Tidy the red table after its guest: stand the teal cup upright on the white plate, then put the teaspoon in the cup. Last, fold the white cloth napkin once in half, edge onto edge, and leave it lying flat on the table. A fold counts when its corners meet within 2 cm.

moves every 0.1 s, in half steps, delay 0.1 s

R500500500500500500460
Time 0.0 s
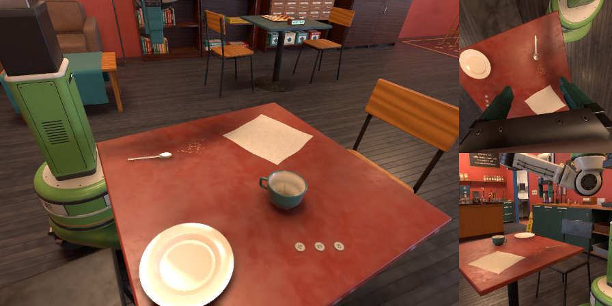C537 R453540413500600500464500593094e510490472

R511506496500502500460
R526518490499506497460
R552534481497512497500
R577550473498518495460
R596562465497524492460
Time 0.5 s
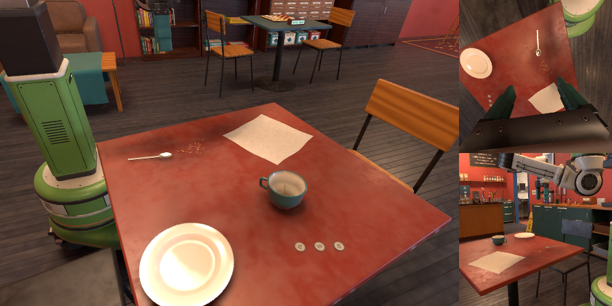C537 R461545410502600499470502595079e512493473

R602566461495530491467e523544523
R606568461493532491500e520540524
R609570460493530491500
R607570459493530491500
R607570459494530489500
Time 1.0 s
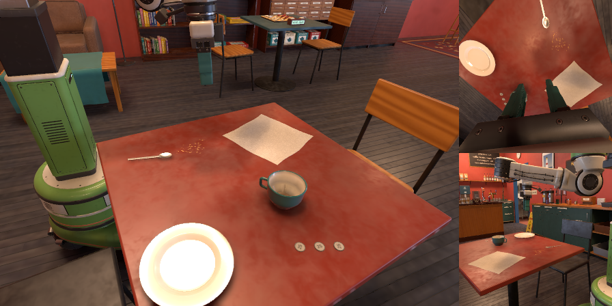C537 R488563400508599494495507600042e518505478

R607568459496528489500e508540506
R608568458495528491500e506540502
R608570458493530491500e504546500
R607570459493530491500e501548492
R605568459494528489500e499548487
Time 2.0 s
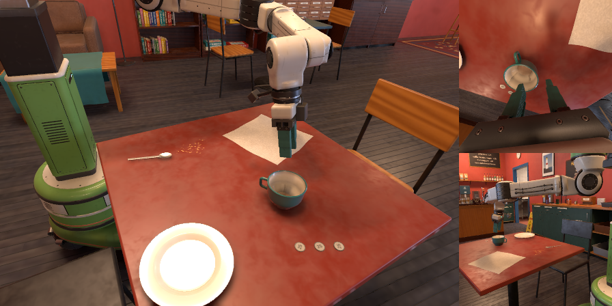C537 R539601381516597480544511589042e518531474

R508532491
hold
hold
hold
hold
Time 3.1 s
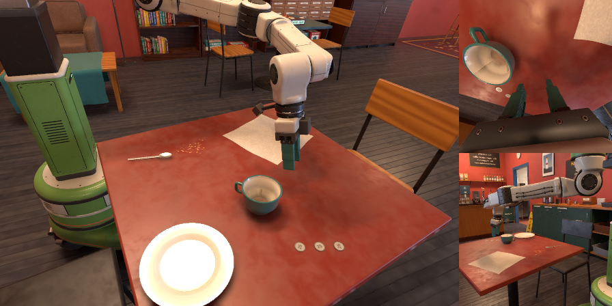C537 R541607379516596479545512589042e517536472

R464496489
R443496480
R432498477e492492479
R441502481e493488482
R458502486e494492484
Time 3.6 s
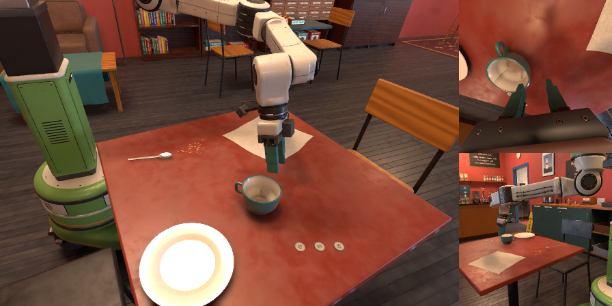C537 R529606375516596479545512589042e515536469

R479502493e496500489
Re499500497
hold
hold
hold
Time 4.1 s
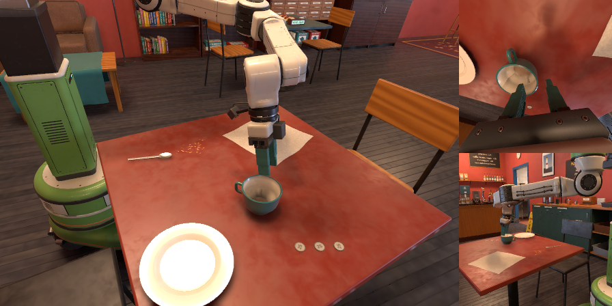C537 R525607374516596479545512589042e515534467

R501514498
R502528496
R502540496
R502540494
R502538496
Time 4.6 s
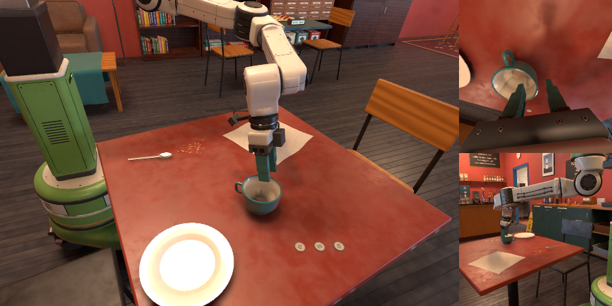C537 R525613373516596479545512589042e514538466

R502530496
R501518498
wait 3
R500498500500500500460
R500498500500500500460
R500498500500500500460
hold
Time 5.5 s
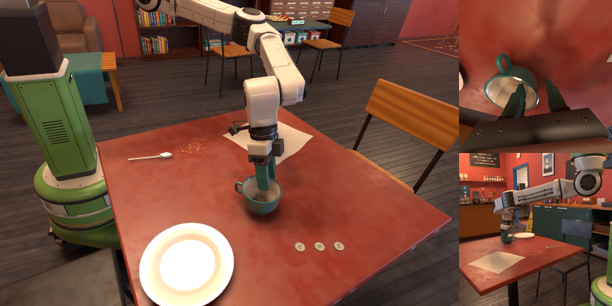C537 R525618372516596479545512589042e512542465

R500500500500500500460
hold
hold
hold
hold
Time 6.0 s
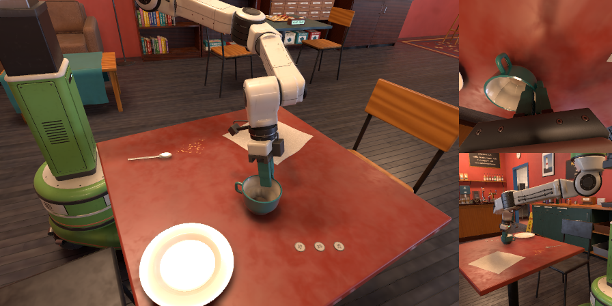C537 R525618372516596479545512589006e512542465

hold
hold
hold
R497478503
R493456501
R480436487e503460493
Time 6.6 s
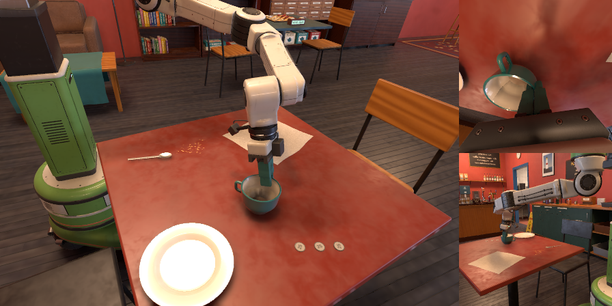C537 R525617373516596479545512589006e512541465

R461432470
R436444442
R420464419
R410482406e433490408
R408486405e423494407
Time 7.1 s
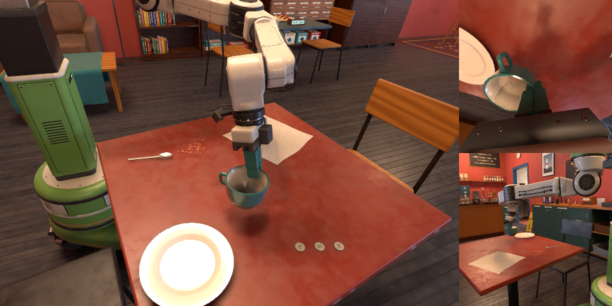C537 R513604362516597479545511589006e508534455

R408494405e410500406
R412502407e398506410
R419520415
R431532428498500499500
R456542455
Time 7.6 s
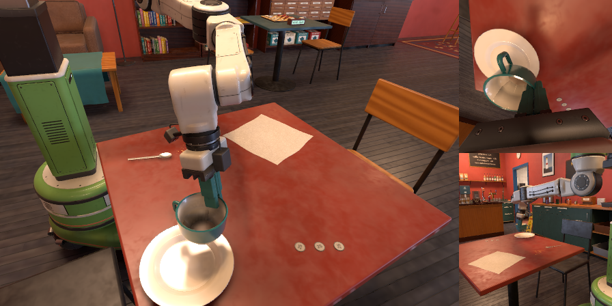C537 R490604338516597480545511589006e483534431

R481538479
R499524493
hold
R500500500
hold
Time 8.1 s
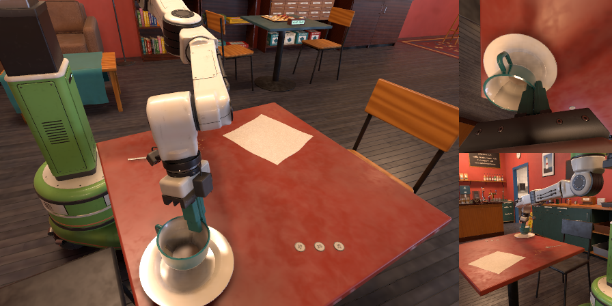C537 R484611331517596479545511589006e469539425

hold
hold
hold
R503498499
hold
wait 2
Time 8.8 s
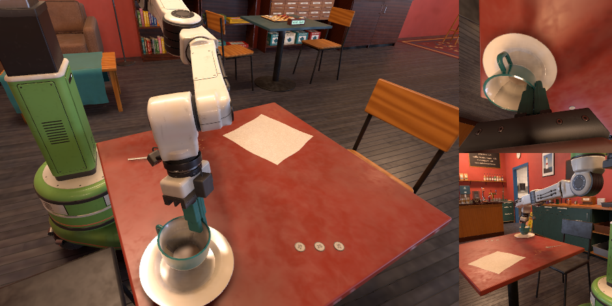C537 R485611331517596479545511589006e468539425

R500508500
R501520498
R501526498
R501522498
R503512499
hold
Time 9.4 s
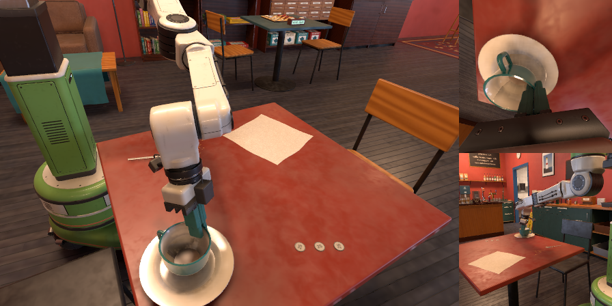C537 R485616331517596479545511589006e465542424

hold
R501500498500500500522
hold
hold
hold
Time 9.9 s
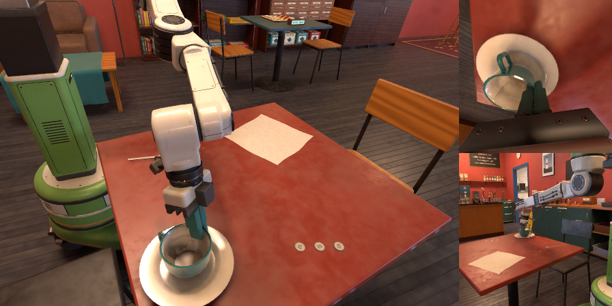C537 R485617331516596479545511589006e462542423

hold
hold
hold
hold
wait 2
R497478503
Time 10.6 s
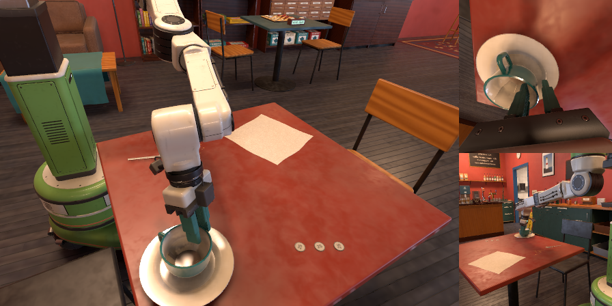C537 R485617331516596479545511589028e462542423

R495456507
R491440516500508500500
R480440526503518499500
R469458546505536498500e584468543
R459480559506552496500
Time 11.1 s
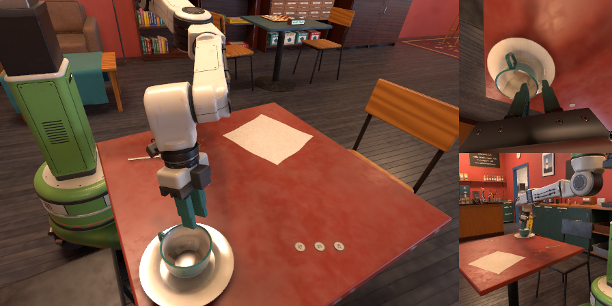C537 R483606334516596479550511586028e477537428

R455496568509560495500
R452498566509562495500
R452500566508564497500
R452500566508564497500e538494532
R452500564509562495500e531490529
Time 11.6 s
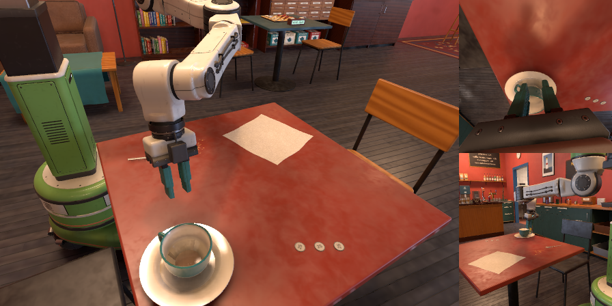C537 R471604350509597478586504551028e494534440

R452502564509562495500e527494527
R453504567511562496500e523498523
R453506567511562496500e518498519
R453506567509562495500e516500518
R455510568508562497500e516498518
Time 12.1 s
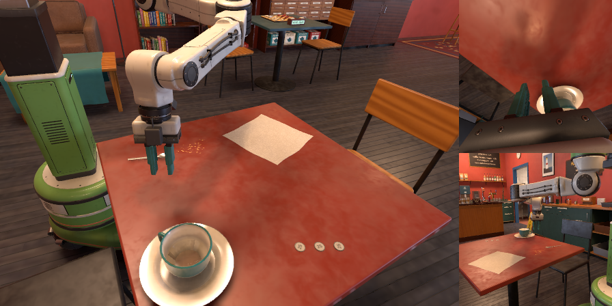C537 R459604367502598482600497497028e501532447

R453512569508562497500
R453514569509562495500
R453516569509562495500
R453518567509562495500e500500500
R455520568509560495500e497498497
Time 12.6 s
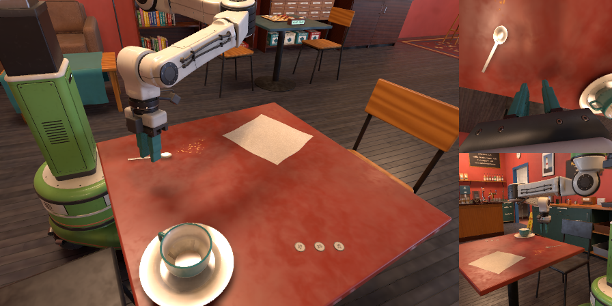C537 R447608385498599489583495444028e504532450

R455520568509560495500e494500493
R455524568508560497500e492506492
R456530566508560497500e488510488
R463540556506554496500e488516488
R472546544506544496500e486522487
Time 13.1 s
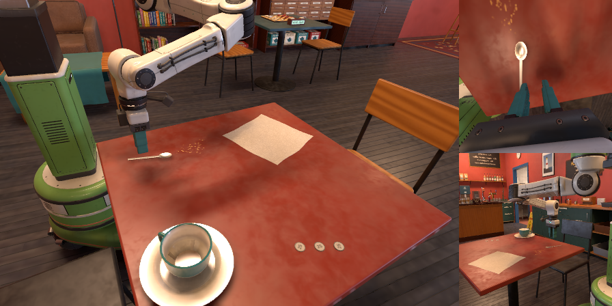C537 R435614403499600497541498409028e502533448

R483546530503526497500e487524490
R492540514503510499500e492520494
R496524505
hold
hold
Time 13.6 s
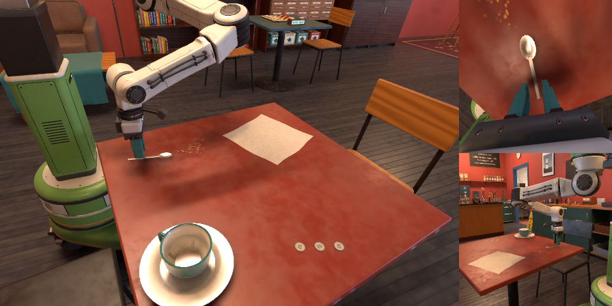C537 R431624409500600500520500402028e499538446

R501500498
hold
R500502500
R502506501
R503510499
R503512499500502500500
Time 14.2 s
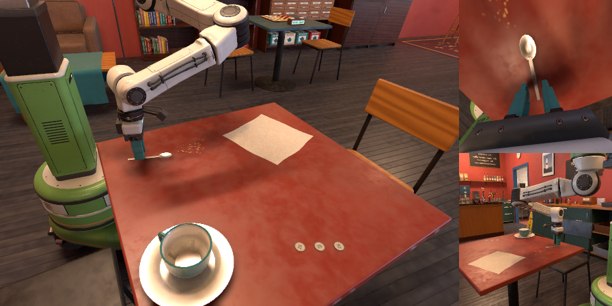C537 R431626409500600500520500402028e499539446

R502512501
R500510500
R500510500
R500512500
R500512500
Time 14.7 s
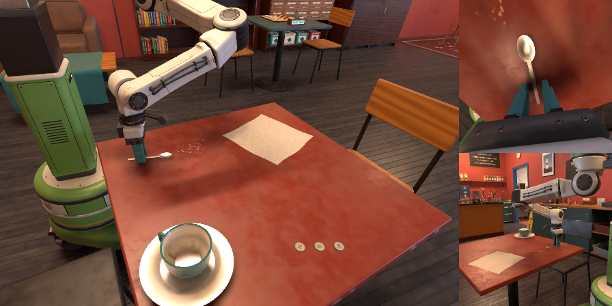C537 R431629409500600500520500402028e499541446

R500512500
R500500500
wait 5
R500500500500500500472
hold
hold
hold
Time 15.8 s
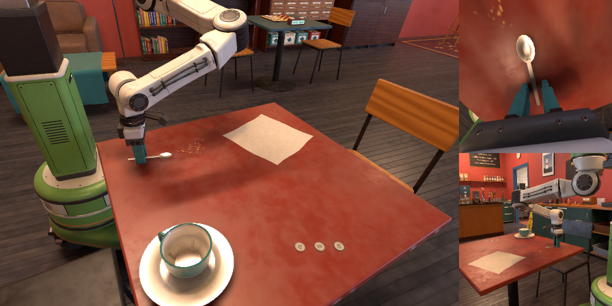C537 R432629409500600500520500402022e499541447

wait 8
R499500502
hold
hold
hold
R500478500
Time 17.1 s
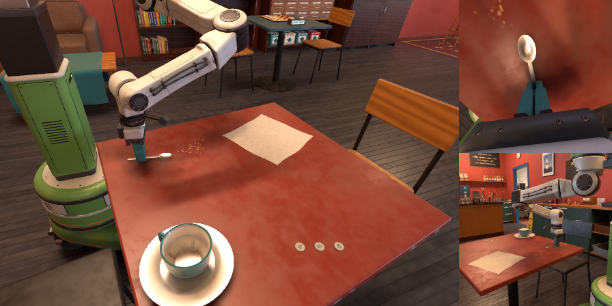C537 R431629409500600500520500402007e499541447

R501454498
R506424485500498500500e509454500
R513410471497494501500e512446503
R527414444489476506500e524454519
R537430420477458512500e528472530
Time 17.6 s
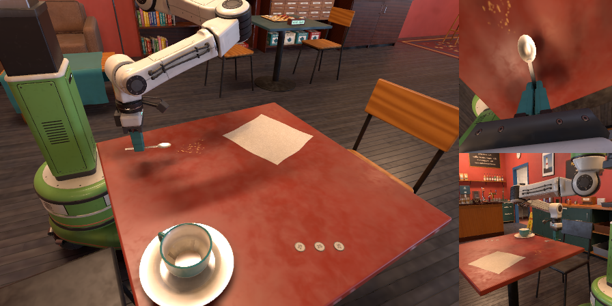C537 R433615406500600499521499402007e501533447

R548446401473446517500e526488531
R553456388471444516500e518498523
R558462381472444514500e510504513
R559464380472446514500e501508503
R562464378471444516500e498510499
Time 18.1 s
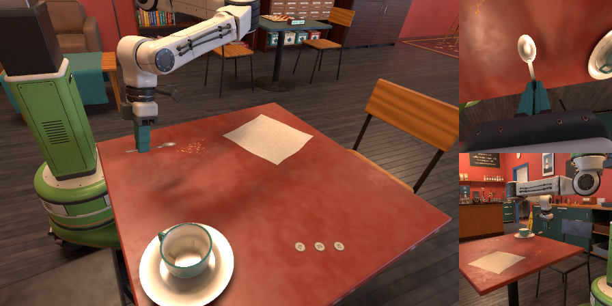C537 R445601381493597476562485423007e506530453

R562468378469444515500e491508490
R561472380470444513500e486510483
R560474382470444513500e480508476
R561476385472444514500e473512471
R563476386472444514500e467512466
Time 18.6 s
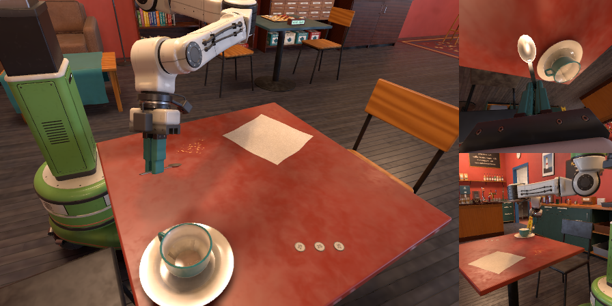C537 R461593350499587450593482467007e503532450

R563482386472444514500e458512460
R563484386470446513500e446510448
R559488388473450512500e433512443
R555496399476454511500e425510441
R539512430482464507500e437510455
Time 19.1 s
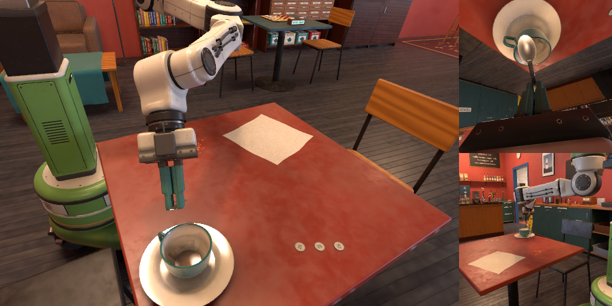C537 R478588321517574435598493518007e491535438

R521518461487476505500
R507514483
hold
hold
hold
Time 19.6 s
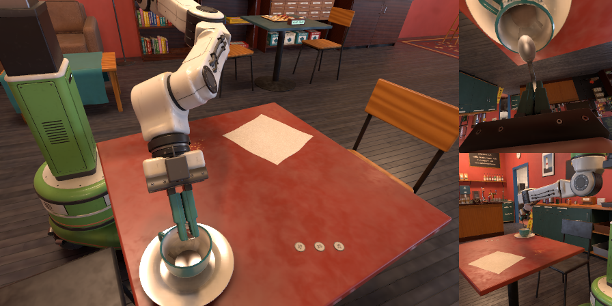C537 R484591310526568432593500536007e482537431

R500500500
R500502500
R500516500
R498530499
R500542500
R500544500
R499546502
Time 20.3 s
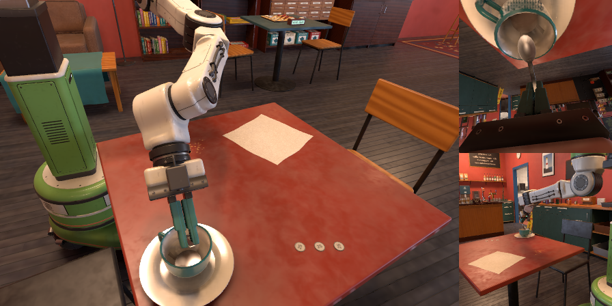C537 R484596310526568432593500536007e480540431

R499546502
R500542500
R500534500
R498518499
hold
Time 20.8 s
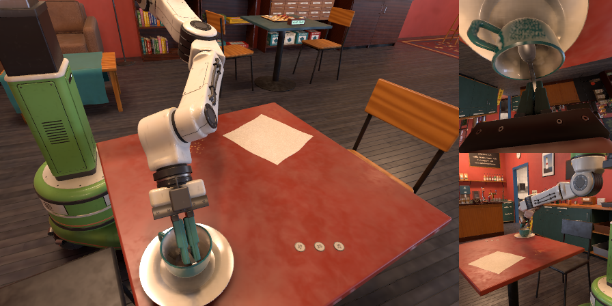C537 R484608310526568432593500536007e476546430

hold
hold
R500500500500500500519
hold
hold
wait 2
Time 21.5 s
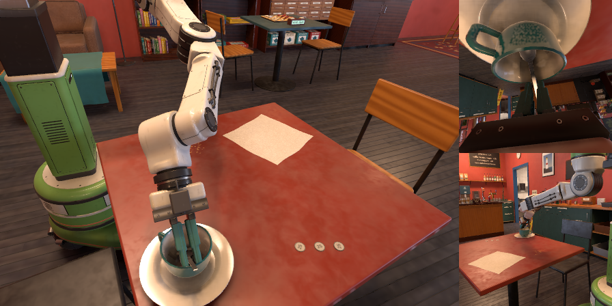C537 R484609310526568432593500536016e476547430

hold
hold
hold
R494480513500500500540
R491460526500500500540e549470523
R494446548500498500540
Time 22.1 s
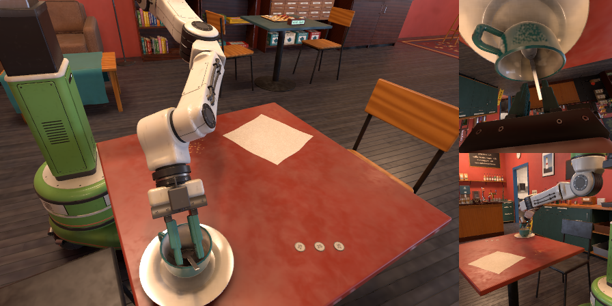C537 R483606312526568432593500536026e478546431

R500446565504496502540
R520460594510494507535
R540480613517490512500
R554492626520488513500e582484582
R555496629522488514500e574482585
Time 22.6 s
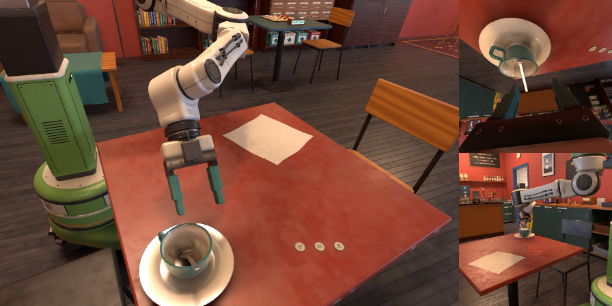C537 R488596334526574439591502541070e498539445

R556498631521486516500e569484591
R556500631521486516500e560490592
R556502631522488514500e554490596
R556504631522488514500e547492597
R556510631522488514500e540498598
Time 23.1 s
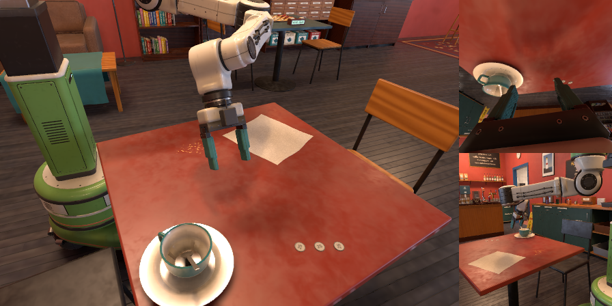C537 R502596368522587456586504552074e515535469

R556512631522486514500e534498598
R556518631521486516500e528500602
R555520629520488515500e520502598
R555524629520488513500e514506598
R553528628520488513500e509506595
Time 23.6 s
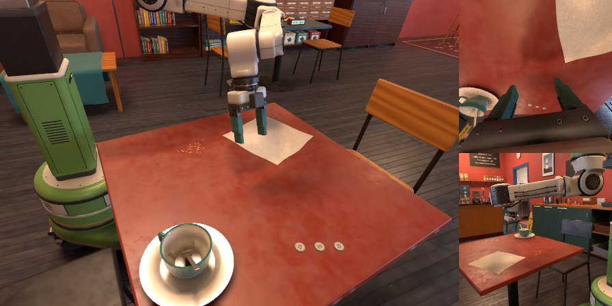C537 R516600401515596474578505562074e523535495

R553532628520488513500e503508593
R552532627520488513500e498508584
R552536625522488514500e494510578
R550544620520488513500e491512570
R540562598515490511500e489524556
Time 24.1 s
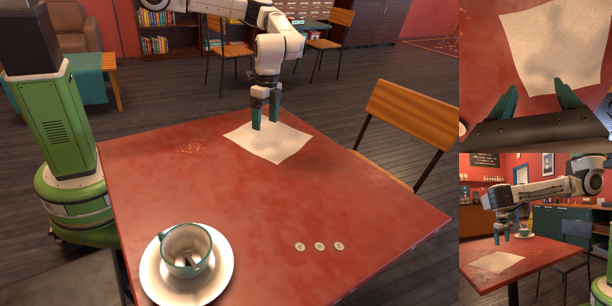C537 R530609434505600493571502570074e524537518

R528578571512492507500e488536532
R517572540e490538513
R508554517e495524502
R503528503e497512501
hold
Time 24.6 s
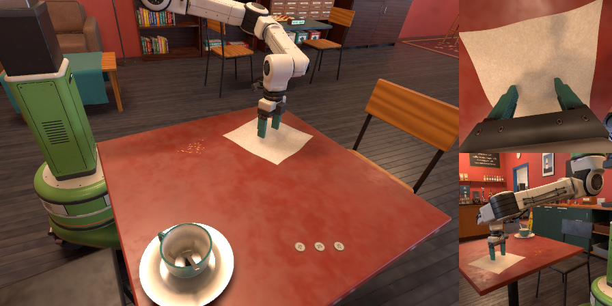C537 R535625448500600500568500574074e521545526

R498498499
hold
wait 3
R501498498
hold
hold
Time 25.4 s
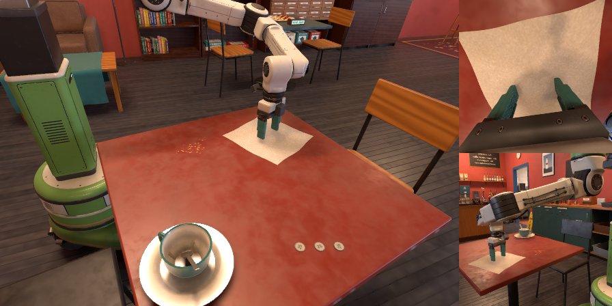C537 R535626448500600500568500574074e521545526

hold
R500504500
R503514503
R503518503
R503516503
R500512500
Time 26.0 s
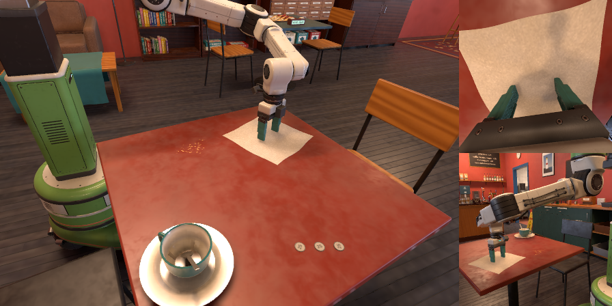C537 R536628448500600500568500574074e521547526

R500508500
R500508500
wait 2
R500508500500500500490
R500506500500500500490
R500506500500500500490
R500504500500500500490
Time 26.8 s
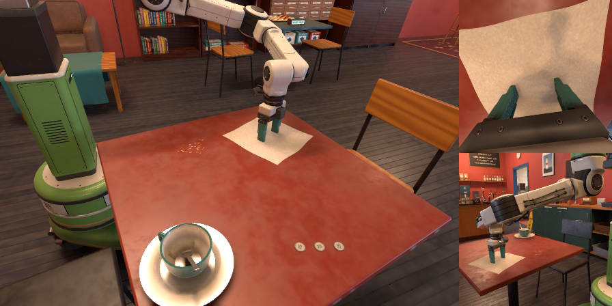C537 R536629448500600500568500574071e520547526

R498504499500500500490
R498506499500500500490
R500506500500500500490
R500506500500500500490
R499504502500500500490
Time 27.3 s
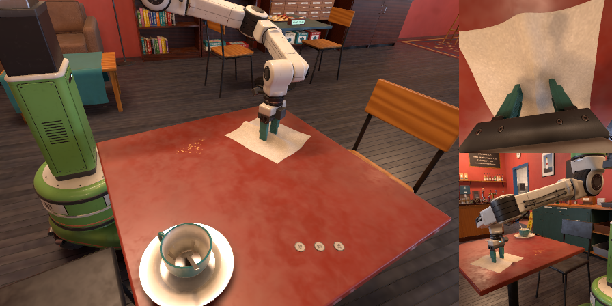C537 R536629448500600500567500574051e520548526

R497506501500500500490
R498506499500500500490
R498504499500500500490
R500506500500500500490
R499506502500500500490
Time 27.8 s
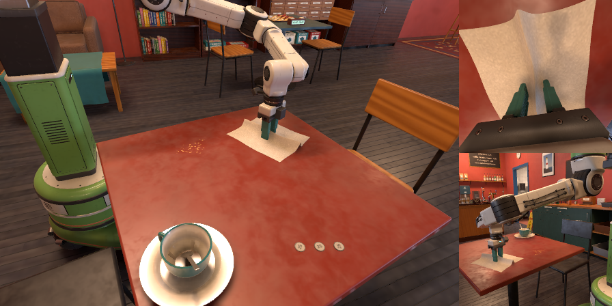C537 R536629448500600500567500574028e520548526

R499504502500500500490
R499506502500500500490
R500506500500500500492
R500506500500500500493
hold
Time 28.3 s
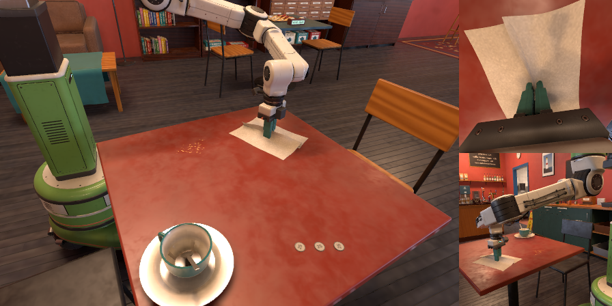C537 R536629448500600500567500574006e520548526

hold
hold
hold
hold
R498504499
hold
R500506500
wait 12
R498504499
hold
R500506500
hold
hold
hold
hold
hold
hold
hold
hold
hold
hold
hold
R473486473490502509500
R446468444481502518500
